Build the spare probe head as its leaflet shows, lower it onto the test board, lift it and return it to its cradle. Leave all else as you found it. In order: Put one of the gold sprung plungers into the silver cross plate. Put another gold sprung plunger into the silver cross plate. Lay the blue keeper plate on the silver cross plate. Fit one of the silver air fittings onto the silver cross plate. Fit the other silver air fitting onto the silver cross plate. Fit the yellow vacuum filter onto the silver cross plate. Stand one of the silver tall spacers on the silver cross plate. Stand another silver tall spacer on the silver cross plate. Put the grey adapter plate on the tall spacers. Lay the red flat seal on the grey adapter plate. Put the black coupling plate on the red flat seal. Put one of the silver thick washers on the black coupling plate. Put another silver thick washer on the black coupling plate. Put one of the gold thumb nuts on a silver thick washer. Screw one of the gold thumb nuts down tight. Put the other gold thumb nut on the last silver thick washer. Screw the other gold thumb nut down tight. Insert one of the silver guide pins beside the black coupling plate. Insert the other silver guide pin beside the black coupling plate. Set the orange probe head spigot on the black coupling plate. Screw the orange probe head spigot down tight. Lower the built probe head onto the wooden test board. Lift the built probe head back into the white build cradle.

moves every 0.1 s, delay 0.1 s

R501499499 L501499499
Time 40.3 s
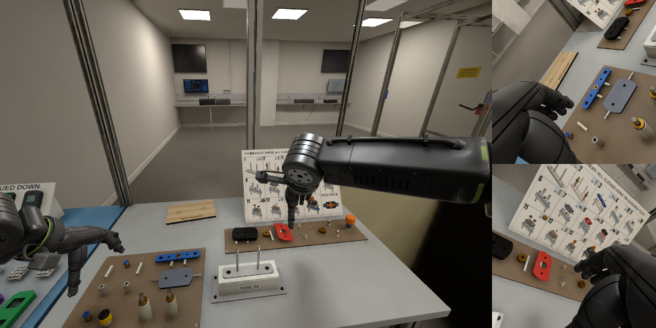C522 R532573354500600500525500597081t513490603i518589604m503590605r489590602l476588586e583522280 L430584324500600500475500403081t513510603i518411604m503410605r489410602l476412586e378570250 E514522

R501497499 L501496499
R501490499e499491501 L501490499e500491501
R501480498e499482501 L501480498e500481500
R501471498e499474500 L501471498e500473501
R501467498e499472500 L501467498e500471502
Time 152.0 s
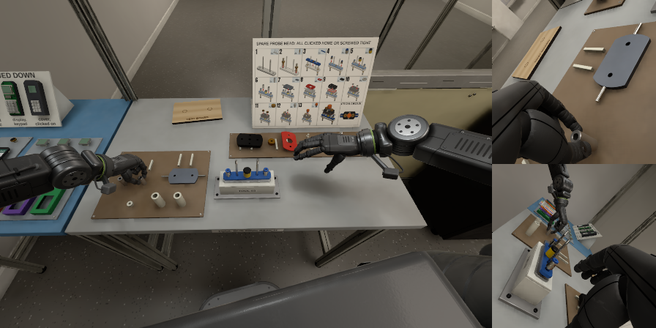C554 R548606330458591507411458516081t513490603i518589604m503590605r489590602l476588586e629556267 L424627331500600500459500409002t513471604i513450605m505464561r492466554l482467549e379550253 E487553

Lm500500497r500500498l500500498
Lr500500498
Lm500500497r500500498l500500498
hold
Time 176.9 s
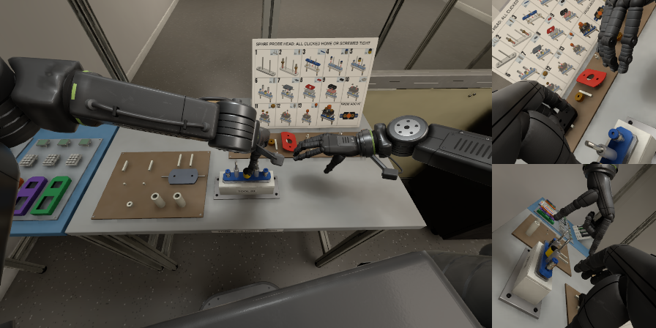C554 R548606330458591507411458516081t513490603i518589604m503590605r489590602l476588586e628556267 L511598329500600500459501409060t512510603i513413604m506463562r492466555l482468550e429532297 E487553

L489499500500497500500t500491500i500506500
L480500501500494500500t500491499i500510494
L472501502500492500500t500493497i500504499
L463502503500491500500t500495494i500504494
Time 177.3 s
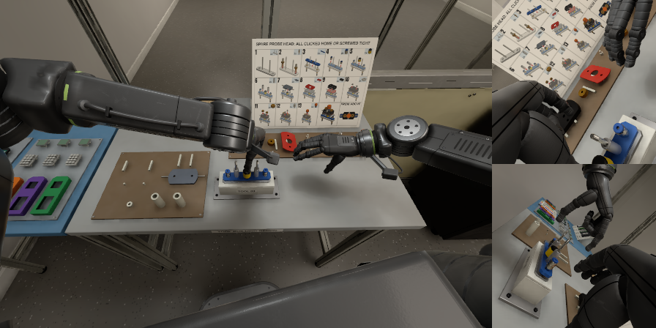C554 R548606330458591507411458516081t513490603i518589604m503590605r489590602l476588586e628556267 L508598329500600500463501407046t513502603i513423603m506463562r492466555l482468550e427532296 E487553

L455504505500490500500t500490500i500508501m500501499r500500499
L446507506500490500500t500500499i500502497m500501500r499500500e462502482
L440509507500490500500t500497499i500502500e458504478
L435513507500490500500t501489497i501509499m500500498r500500499l500499499e457506475
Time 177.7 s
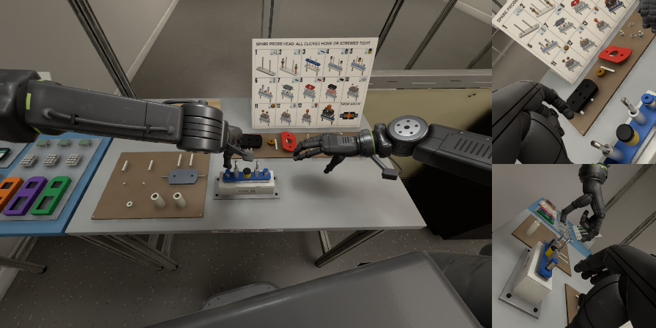C554 R548606330458591507411458516081t513490603i518589604m503590605r489590602l476588586e628556267 L493599331501600501473501404038t513496601i513426601m506464562r492466555l482468550e417533292 E487553

L434516507500490500500t500499499i500500499m499500500r500500501l500499500e457510473
L434522507500490501500t500494501i500507499m500500499r500500499l500500499e460514473
L436527507500490501500t499508499i499492498m500500501r500500501l500500501e465516474
L441532507500490501500t500506498
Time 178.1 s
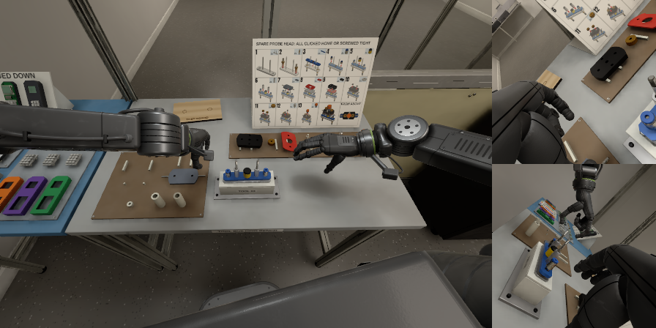C554 R548606330458591507411458516081t513490603i518589604m503590605r489590602l476588586e628556267 L473605334501600501484501401031t513491600i513431600m505464561r492466555l482467549e403536284 E487553

L448536506500490500500
L458539504500490500500t499503499m500500501
L469540503500490500500
L480536501500492501500
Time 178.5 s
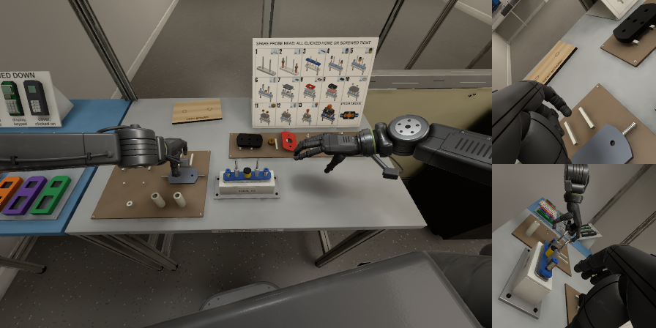C554 R548606330458591507411458516081t513490603i518589604m503590605r489590602l476588586e628556267 L457616336501600500495500400041t512497598i512424599m505464562r492466556l482467550e395543277 E487553

L489531500500493501500t501500500
L495523499e504514505
L498516499e503507504
hold
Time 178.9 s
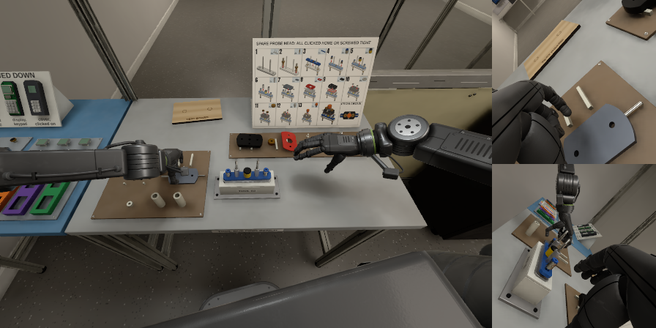C554 R548606330458591507411458516081t513490603i518589604m503590605r489590602l476588586e628556267 L453627337500600500502500400041t513497598i512424599m505464563r492466556l482467550e394550277 E487553

hold
L500501499
hold
hold
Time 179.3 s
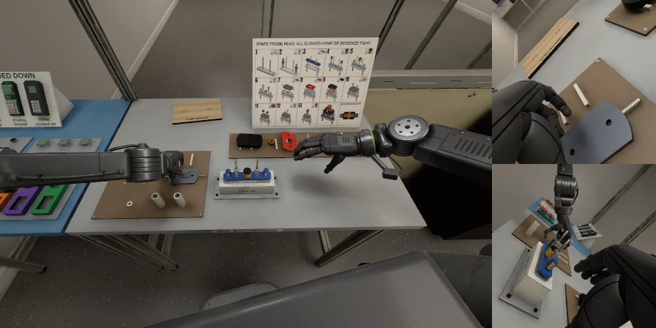C554 R548606330458591507411458516081t513490603i518589604m503590605r489590602l476588586e628556267 L453628337500600500502500400041t513497598i512424599m505464563r492466556l482467550e395551277 E487553

hold
L501503500
L503507501
L503513501
L501515501
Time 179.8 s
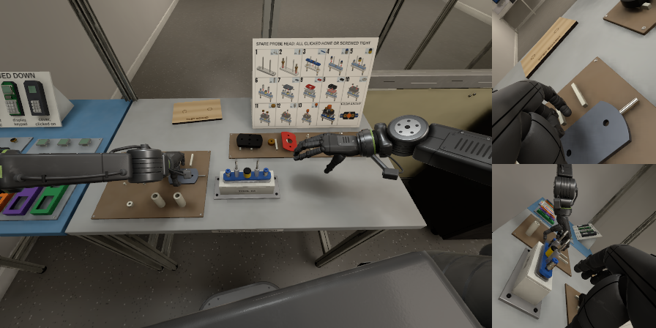C554 R548606330458591507411458516081t513490603i518589604m503590605r489590602l476588586e628556267 L453629337500600500502500400041t513497598i512424599m505464563r492466556l482467550e395551278 E487553

L500515500
L500512499
L500507499
hold
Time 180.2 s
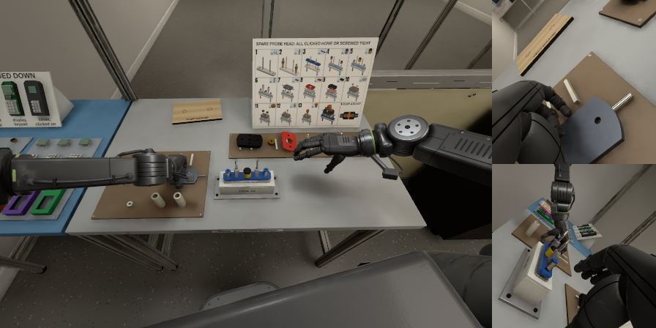C554 R548606330458591507411458516081t513490603i518589604m503590605r489590602l476588586e628556268 L454633338500600500502500400041t512497598i512423599m505464563r492466556l482467550e396554279 E487553

L499506499i501501500
hold
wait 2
Lt501495495i501506495
hold
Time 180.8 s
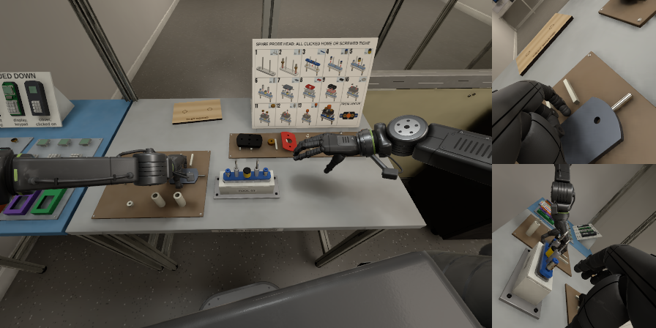C553 R548606330458591507411458516081t513490603i518589604m503590605r489590602l476588586e628556268 L454633338500600500502500400041t512497598i512423598m505464563r492466556l482467550e396555280 E487553

Lt500495495i500506494
Lt500498499i499501500
Lt500497502i500505501m500500499r500500499l501500499
Lt500492503i501510501m500500497r500500497l501500498
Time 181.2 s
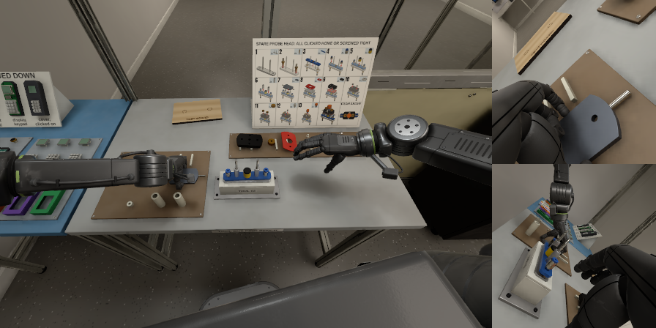C554 R548606330458591507411458516081t513490603i518589604m503590605r489590602l476588586e628556267 L454635338500600500502500400035t513493592i513428593m505464563r492466556l482467550e396555279 E487553

Lt501489501i502513499
Lm500500497l500500498
Lt501488499i502512497m500500497r500500498l500500498
Lr500500498
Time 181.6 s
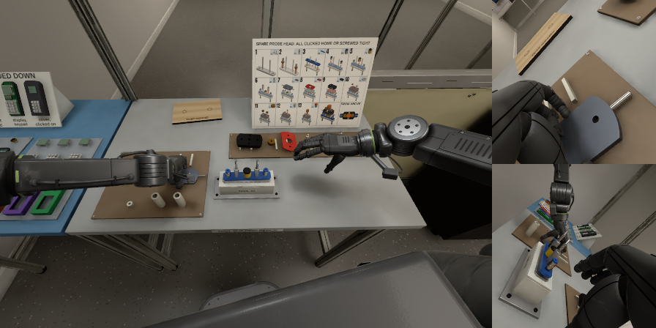C554 R548606330458591507411458516081t513490603i518589604m503590605r489590602l476588586e628556268 L454634338500600500502500400034t513493594i513429595m505464559r492466553l482467548e396555279 E487553

Li501512497m500500497r500500498l501500498
Lr500500498
hold
Lm500500498r500500498l500500498
Lm500500498l501501500
Lt500491500
hold
Lr500499499
hold
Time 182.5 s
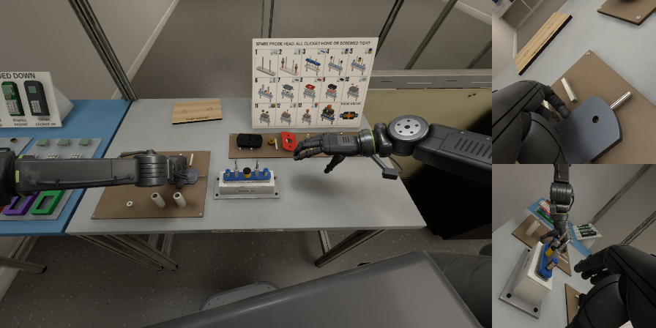C554 R548606330458591507411458516081t513490603i518589604m503590605r489590602l476588586e628556268 L454634338500600500502500400034t512493594i513430594m506464554r492466549l483468545e396555279 E487553

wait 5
L499493498
L499485498
L500474498
L503466498l499501500e498477498
L509458497t501490499
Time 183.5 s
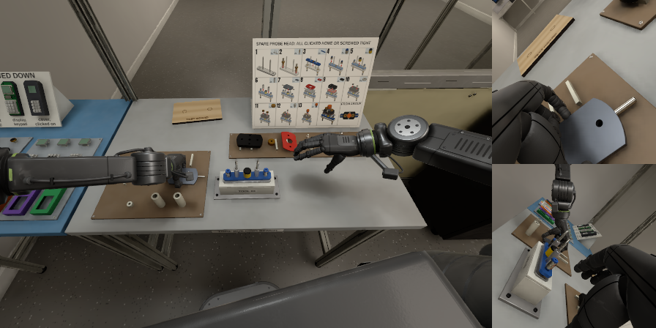C554 R548606330458591507411458516081t513490603i518589604m503590605r489590602l476588586e628556267 L454631337500600500502500400032t512493595i513433593m506464554r492466549l483468545e396553278 E487553

L516453496i501508499
L526449495
L535448493e515471511
L543450492e524470517
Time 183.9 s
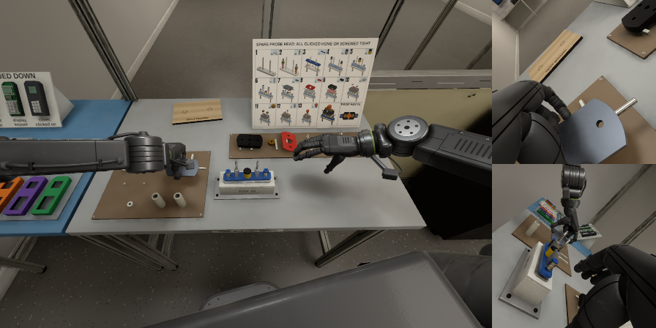C554 R548606330458591507411458516081t513490603i518589604m503590605r489590602l476588586e628556267 L458617337500600501502501400032t512493595i513433593m506464554r492466549l482469545e396545279 E487553

L549454490e530471520
L554459489e538472523
L558465488499500499500e546466523
L560471488e554460521
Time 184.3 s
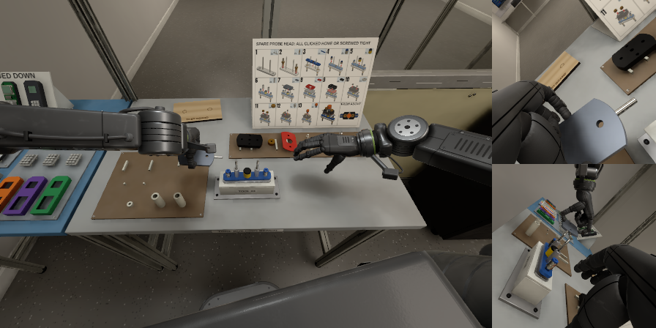C554 R548606330458591507411458516081t513490603i518589604m503590605r489590602l476588586e628556267 L473602334500600501502501400032t512493595i513433593m506464554r492466549l482469545e405535285 E487553

L560477488e558461518
L555484489e554473515
L550491490500501500500e548486514
L539500492
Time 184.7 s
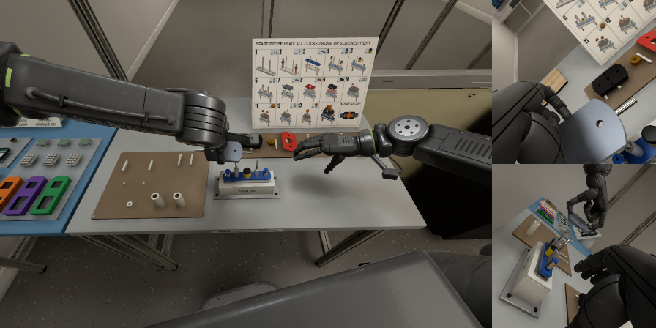C554 R548606330458591507411458516081t513490603i518589604m503590605r489590602l476588586e628556267 L492594331500600500502500400033t512493595i513433593m506464554r492466549l482469545e422524291 E487553

L528509494
L516513495
L507513497
L502508498
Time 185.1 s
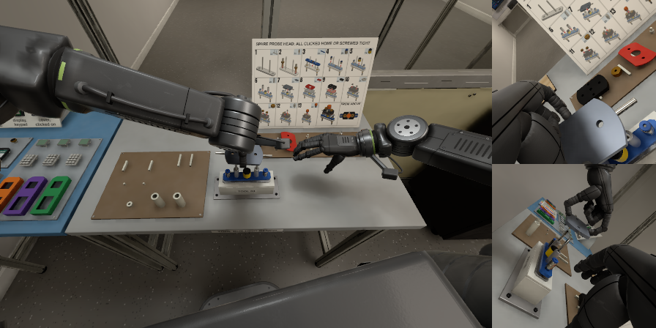C554 R548606330458591507411458516081t513490603i518589604m503590605r489590602l476588586e628556267 L503595329500600499502499400032t512493595i513433593m506464554r492466549l482469545e433524295 E487553

hold
hold
hold
hold
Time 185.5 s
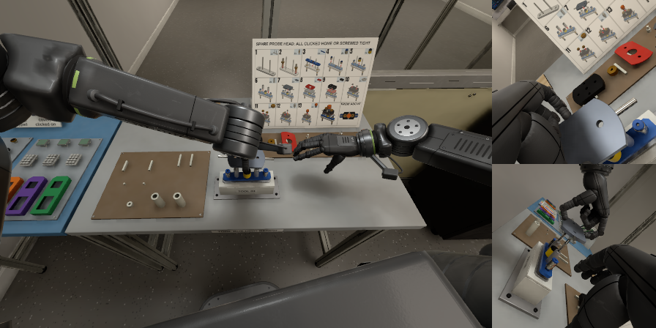C554 R548606330458591507411458516081t513490603i518589604m503590605r489590602l476588586e628556267 L504598329500600500502500400032t512493595i513433593m506464554r492466549l482469545e434525296 E487553

L499500500498500498500
L499501500496499496500
L499503501494499495500
L498503500493499494500
L498503501493499494500
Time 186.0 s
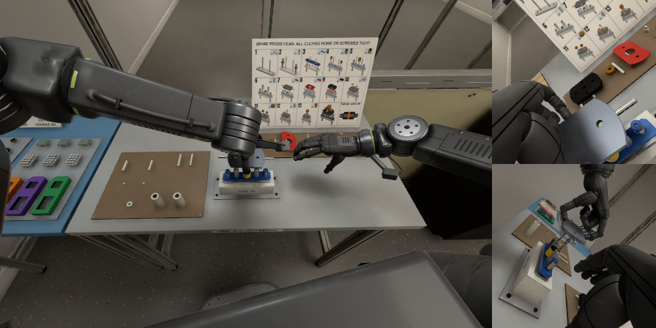C554 R548606330458591507411458516081t513490603i518589604m503590605r489590602l476588586e628556267 L504598329503600496502496400032t512493595i513433593m506464554r492466549l482469545e432527296 E487553

L499503500494499494500
L499502500496499496500
hold
hold
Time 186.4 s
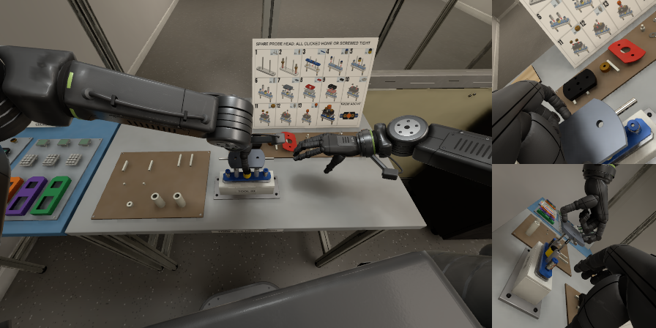C554 R548606330458591507411458516081t513490603i518589604m503590605r489590602l476588586e628556267 L504599329509599489503489401032t512493595i513433593m506464554r492466549l482469545e429529296 E487553

L499499499
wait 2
L499500498
L499502498
L499503498
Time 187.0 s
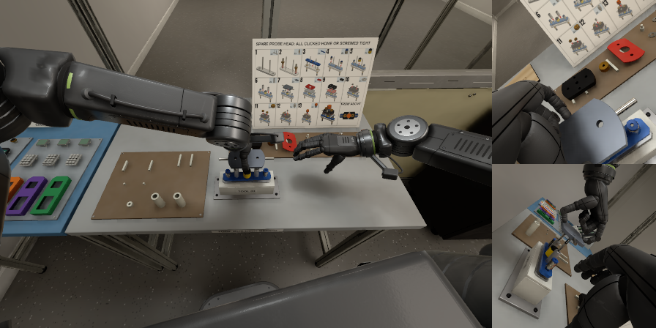C554 R548606330458591507411458516081t513490603i518589604m503590605r489590602l476588586e628556267 L504600329510599488503488401032t512493595i513433593m506464554r492466549l482469545e429530296 E487553

L499503499
L499503499
L499503499
L499503498
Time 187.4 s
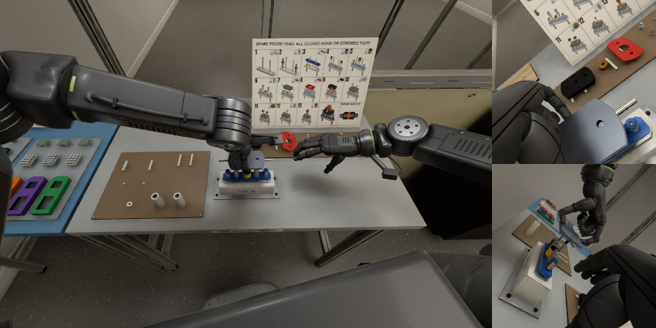C554 R548606330458591507411458516081t513490603i518589604m503590605r489590602l476588586e628556267 L504601329510599488503488401032t512493595i513433593m506464554r492466549l482469545e429530296 E487553

L499503498
hold
hold
hold
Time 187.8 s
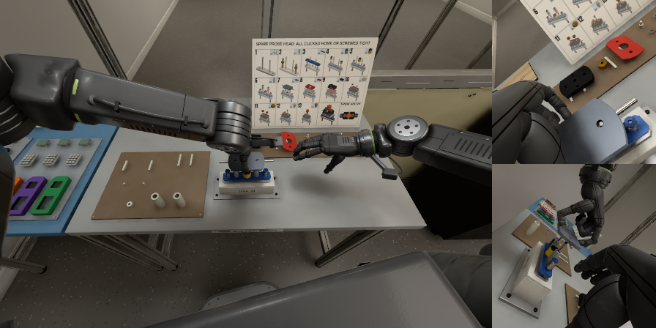C554 R548606330458591507411458516081t513490603i518589604m503590605r489590602l476588586e628556267 L504602329510599488503488401033t512493595i513433593m506464554r492466549l482469545e429531296 E487553

hold
L499502499
L499506499
L499510499e503504502
L499513499e502505502
L499514499
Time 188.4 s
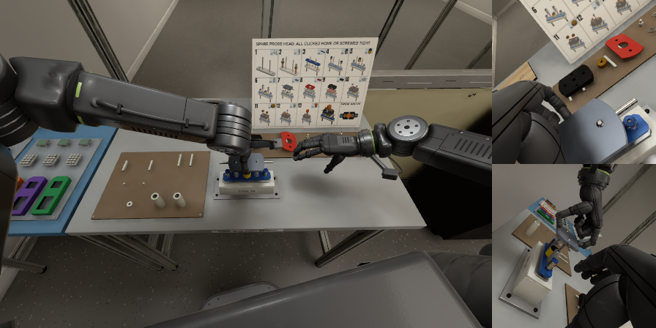C554 R548606330458591507411458516081t513490603i518589604m503590605r489590602l476588586e628556267 L504604329510599488503488401033t512493595i513433593m506464554r492466549l482469545e429532297 E487553

L499514499
L499511499
L499508498
hold
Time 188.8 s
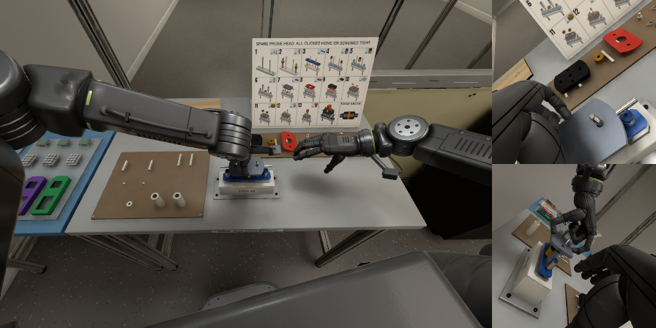C554 R548606330458591507411458516081t513490603i518589604m503590605r489590602l476588586e628556267 L504608329510599488503488401033t512493595i513433593m506464554r492466549l482469545e430534297 E487553

L499502498
hold
hold
Lt501492499i501506499
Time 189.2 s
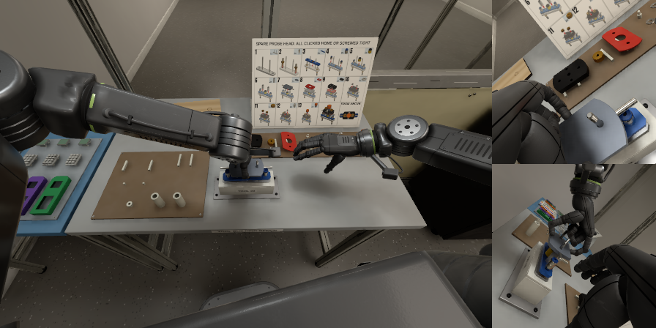C554 R548606330458591507411458516081t513490603i518589604m503590605r489590602l476588586e628556267 L504609329510599488503488401033t512493595i513433593m506464554r492465547l482469545e430535298 E487553

Lt500497500i500502500
Lt500500501i500500501
L499501498t500501502i500499502
Lt500502503i500498503
Lt500503504i500497504
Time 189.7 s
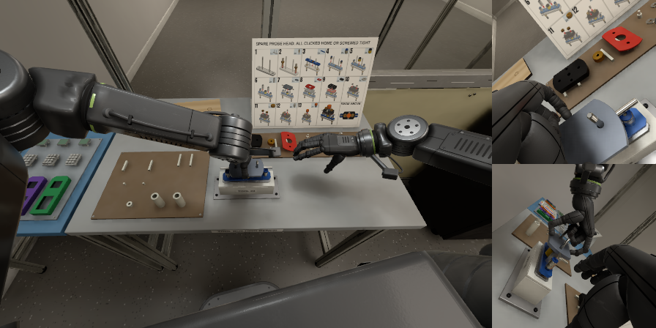C554 R548606330458591507411458516081t513490603i518589604m503590605r489590602l476588586e628556267 L504609329510599488503488401034t512494596i513432595m506464554r492465547l482469545e430535298 E487553

Lt500504506i500494508m500500501l500500501
Lt501505506i500494506m500500505r500502503l500499502
Li500493504r500501507l501500502
Lm500500505r499501507
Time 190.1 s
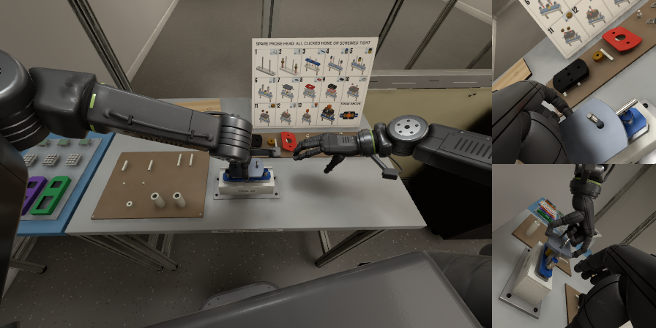C554 R548606330458591507411458516081t513490603i518589604m503590605r489590602l476588586e628556267 L504609329510599488503488401042t512499602i513425602m506464555r492466548l482469546e430535298 E487553

Lt500500499m500500504r499500507l501500501
Lt498500499r499500506
Lt499500499m500500502r500499506
Li500499500r500499503l500499501
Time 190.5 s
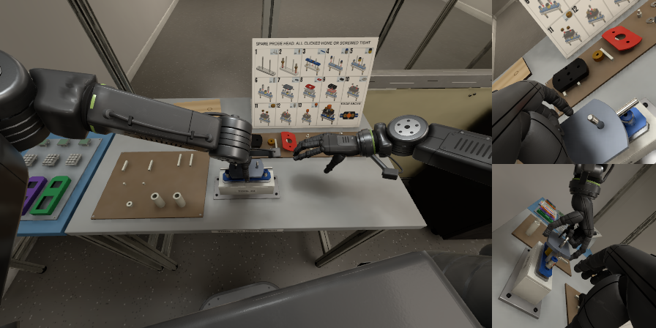C554 R548606330458591507411458516081t513490603i518589604m503590605r489590602l476588586e628556267 L504609329510599488503488401045t513500603i513421603m505464561r491467555l482468548e430535298 E487553

hold
Lr500499501
Ll500500501
Rm500499500 Lr500499500l500500501
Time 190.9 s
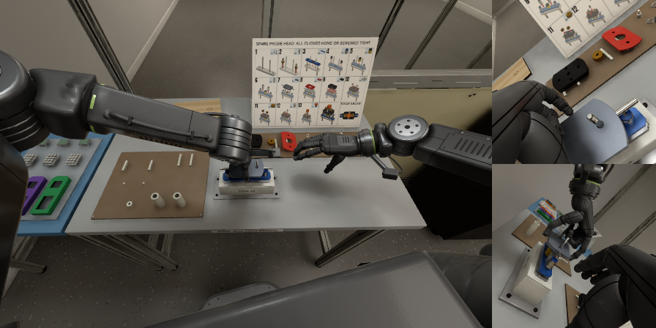C554 R548606330458591507411458516081t513490603i518589604m503590605r489590602l476588586e628556267 L504609329510599488503488401046t512500603i513421603m505464562r492466559l482468549e430535298 E487553

Ri498500500m500487500r500493501l500499501 Lr500500499
Ri497500500m500460488r500468497l501483506
Ri496500500m501453471r501447476l505456499 Lr500501498
Ri497500500m502463460r502453458l506447476
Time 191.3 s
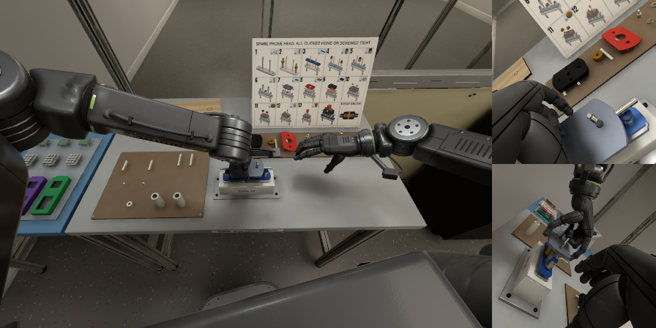C554 R548606330458591507411458516079t513490603i516589604m503574604r489580603l477584588e628556267 L504609329510599488503488401046t512500603i513421603m505464562r492465559l482468550e430535298 E487553

Rm502483468r502475461l504463460 Lr500501498
Ri499500500r500495476 Lr500501498
Rr500499493l500500485 Lr500501498
Rr500500495l501501495 Lr500501497
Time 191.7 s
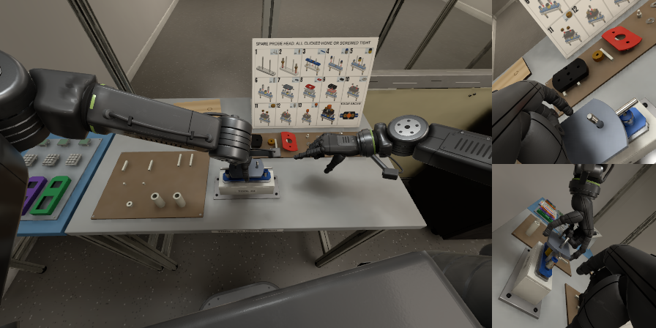C554 R548606330458591507411458516061t513489603i513589604m505537564r491534561l482532555e628556267 L504609329510599488503488401046t512500603i513421603m505464562r492466557l482468550e430535298 E487553

R499499499500502500500t500505501i500494501 L499498499
R499499500500505499500t500509500i500489498 L499495499
R499499501499511497500t500512495i500489495l500500499 L499489499
R499499501498517496500t500513489i500489488 L499484499
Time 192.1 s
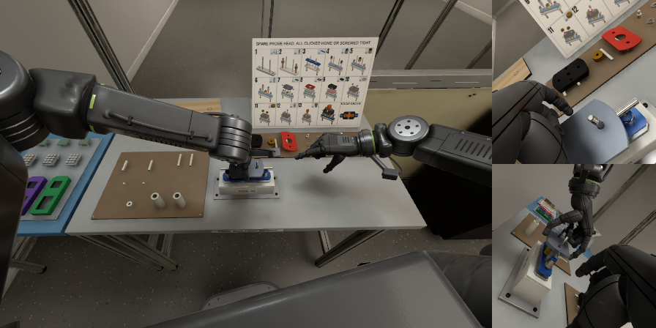C554 R548606330459591508411458518053t513494604i513582605m505536563r492534556l482533551e628556267 L504609329510599488503488401046t512501603i513421603m505464562r492467554l482468550e430535297 E487553

R498499502497522495500t500512487i500490488 L499478498r500500501
R498499503497524496500t500511491i500490492 L499472498
R498498505496525496500t501511495i501490497 L497471499501502500500e495482493
R498498506496525496500t501510498i501492500 L494475501502505500500
